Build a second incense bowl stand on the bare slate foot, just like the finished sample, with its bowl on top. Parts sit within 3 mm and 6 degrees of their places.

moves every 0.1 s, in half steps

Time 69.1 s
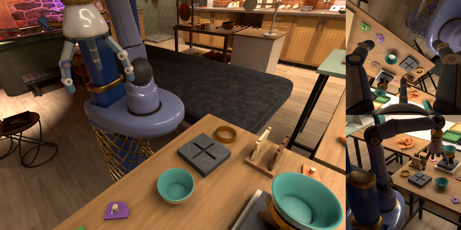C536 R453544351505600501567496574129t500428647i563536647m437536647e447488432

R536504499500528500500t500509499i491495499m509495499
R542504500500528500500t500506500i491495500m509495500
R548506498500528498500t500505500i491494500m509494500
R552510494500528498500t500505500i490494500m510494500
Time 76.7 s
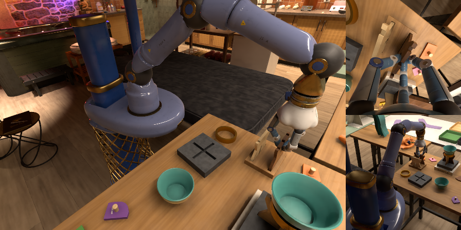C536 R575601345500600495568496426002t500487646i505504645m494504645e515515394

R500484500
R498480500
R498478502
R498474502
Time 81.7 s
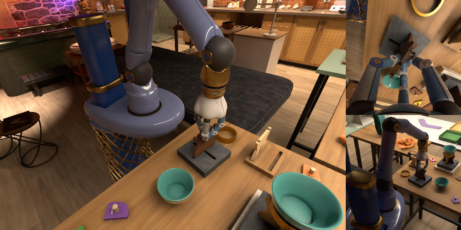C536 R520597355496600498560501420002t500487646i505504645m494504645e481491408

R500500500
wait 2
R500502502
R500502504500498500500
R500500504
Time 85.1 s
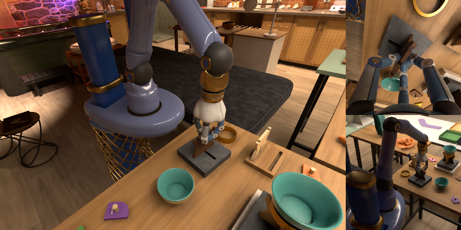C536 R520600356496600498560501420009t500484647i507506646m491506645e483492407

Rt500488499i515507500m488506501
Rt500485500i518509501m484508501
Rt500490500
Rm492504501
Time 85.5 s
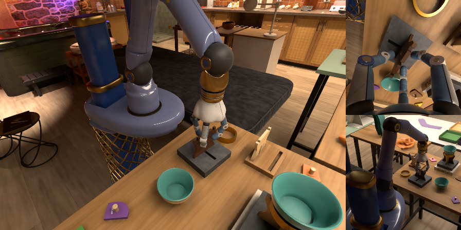C536 R520600356496600498560501420042t500469646i524514646m476514646e483492407

hold
hold
hold
hold
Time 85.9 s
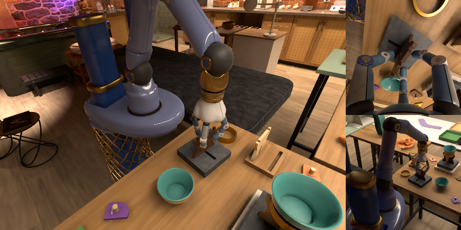C536 R520600356496600498560501420045t500469646i526515647m474515647e483492407

hold
hold
R500496500
R500484500e504486502
R500468500e506468502
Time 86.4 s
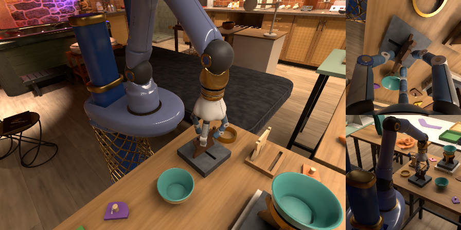C536 R520598356496600498560501420045t500469646i526515647m474515647e483491408

R500454500e502456500
R500446500e496454502
R500448500e498456502
R500456500e500458500
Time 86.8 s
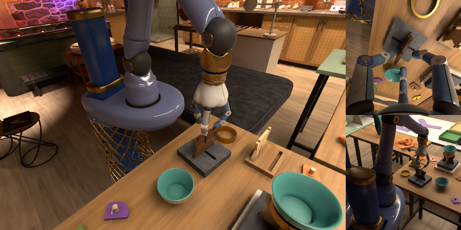C536 R520587356496600498560501420045t500469646i526515647m474515647e482481408

R500460500e502460498
R500460500e502460498
R500462500e502460498
R500472500e506462496
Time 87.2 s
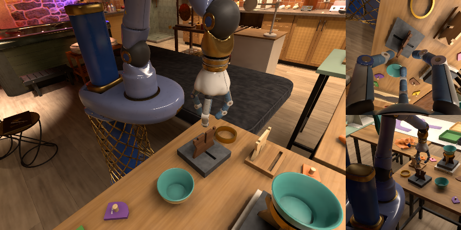C536 R520579356496600498560501420045t500469646i526515647m474515647e482472408

Re506478496
hold
R500498500
hold
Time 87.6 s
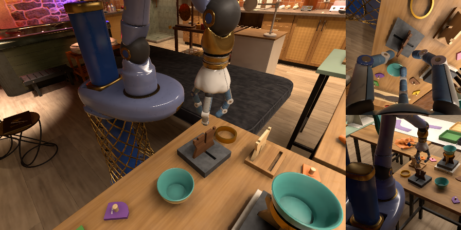C536 R520578356496600498560501420045t500469646i526515647m474515647e483469407

hold
R514498497506500494500
R530496493512498486500
R536496491515498483500
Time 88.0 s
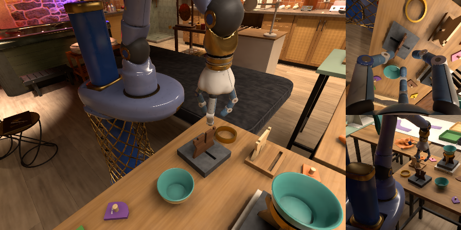C536 R524577355502600504561502421045t500469646i526515647m474515647e484470406

R536496491515498481500
R540494491515498481500
R546496490515496481500
R552496488515498481500
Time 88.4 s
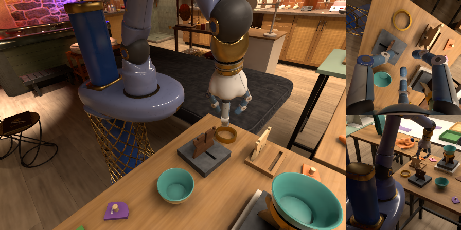C536 R534576354516598515563502422045t500469646i526515647m474515647e487473400

R558498488515498481500
R564504488515498481500
R565510486515498481500
R563514484515498481500
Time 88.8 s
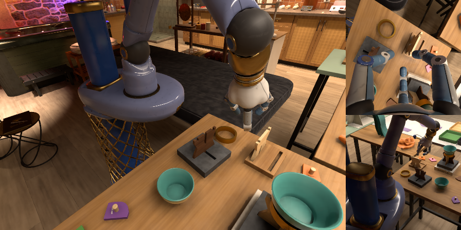C536 R548577351528592526564502424045t500469646i526515647m474515647e493478391

R559516486515498481500
R548526488515498481500
R538534491515498481500
R524540495515498481500
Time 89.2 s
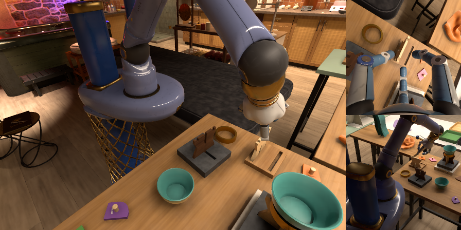C536 R558582349538586535566502425045t500469646i526515647m474515647e497487381

R512540498513500480500
R504540502508500486500
R502538502504500494500
R500538502
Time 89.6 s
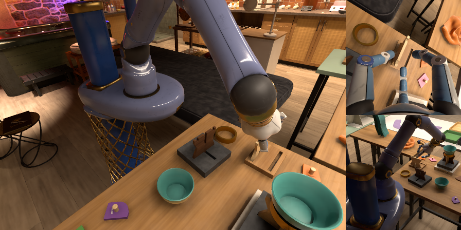C536 R560591349545579541567501425045t500469646i526515647m474515647e498493374

R500538500
R500536498
R502534498
R502528500
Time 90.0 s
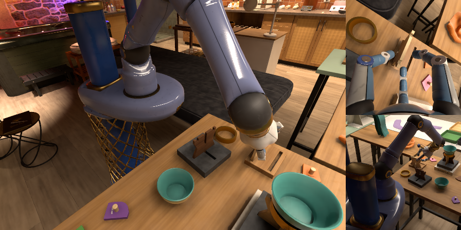C536 R560599349546579541567501425045t500469646i526515647m474515647e499497371

R502524502
R500518502
R500514500
hold
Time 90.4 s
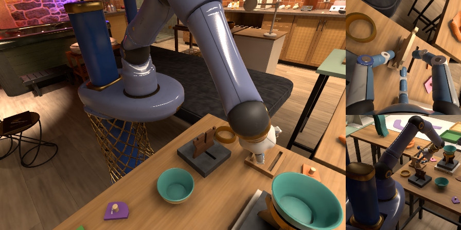C536 R560603349546579541567501425045t500469646i526515647m474515647e500499370

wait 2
Rt500501501i498498500m503499500
Rt500504501i496497500m505498500
Rm505497500
Rt500506500i496498500m505497500
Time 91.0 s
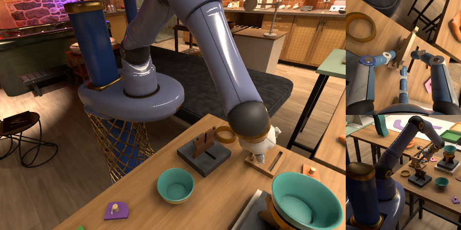C536 R560603349546579541566500425037t500472647i523513647m478513647e500499370

Rt500506500i496498500m505497500
Rt500506500i496498500m505497500
Rt500506500i496498500m505497500
Rt500506500i496498500m505497500
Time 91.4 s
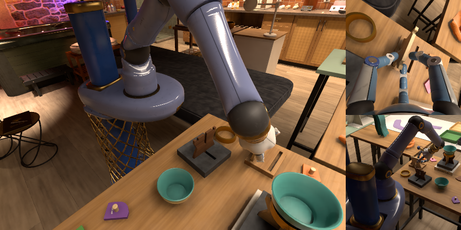C536 R560603349546579541567500425025t500480647i519511647m484510647e500499370

Rt500506500i496498500m505497500
Rt500506500i496497500m505497500
Rt500506500i496497500m505497500
Rt500502500i496497500m501499500
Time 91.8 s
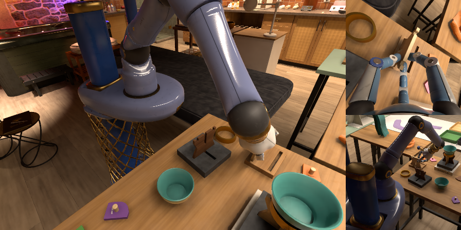C536 R560603349546579541567500425014t500486647i515508647m489507647e500499370

Rt500500499i495497500
Ri495497500
Ri494496499
Ri494496499
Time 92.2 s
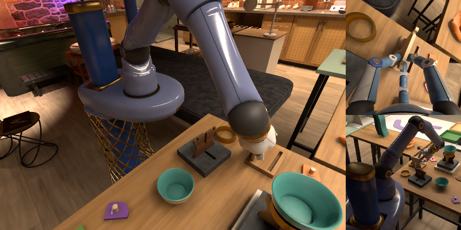C536 R560603349546579541566500425011t500485647i510506648m489507647e500499370

Ri494496499
Rt500508496i492494494m510494494
Rt500516492i485490488m518489488
Rt500521488i480486483m523486484
